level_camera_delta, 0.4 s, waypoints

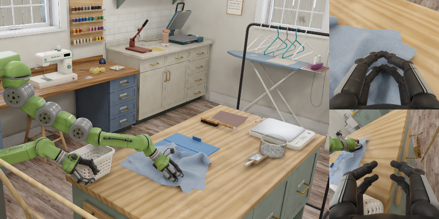R -280 918 1499, 85 53 -1, -31 48 -82, 28, tips 19 -22 146, 18 22 147, -18 22 147, -18 -22 147. L 114 995 1651, 73 68 -8, -10 0 -99, 0, tips 18 3 147, 18 -6 149, -18 -3 148, -18 6 148. Camera 1924, 2 36 93, 100 -5 0

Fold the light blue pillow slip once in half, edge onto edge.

R500500500500500500501t500500500i500500500m500500500r500500500 L496501480502504500500t500466475i500549457m500546459r500454461
